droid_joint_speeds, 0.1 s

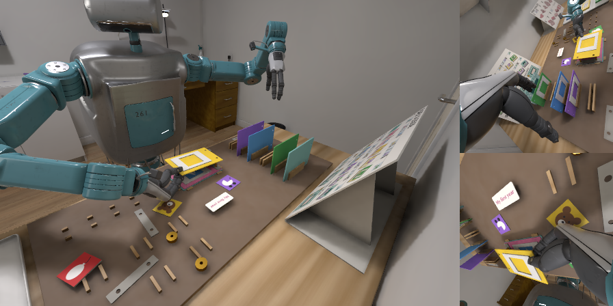R joints 82 49 -78 92 128 -67 94, 494 -95 863, -36 93 1, 10 5 -99, 0, tips 15 40 124, 19 52 125, 3 51 125. L joints 81 66 -27 108 95 -94 -2, 495 327 1030, 0 0 -100, -76 65 0, 96, tips 15 12 123, 21 -106 124, 4 -106 125. Torso joints 174. Base. Camera 934 -351 1230, -59 62 -52, 71 70 4

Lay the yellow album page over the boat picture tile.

[0.13, -0.02, -0.08, 0.06, -0.14, -0.02, 0.21, 1.00, 0.000, 0.000, 0.000, 0.000, 0.000, 0.000, 0.000, 0.000, 0.000, 0.00, 0.00, 0.00, 0.00, 0.00, 0.00, 0.00, 0.00, 0.000, 0.000, 0.000, 0.000, 0.000, 0.000, 0.000, 0.000, 0.000, 0.000, 0.000, 0.000, 0.00]
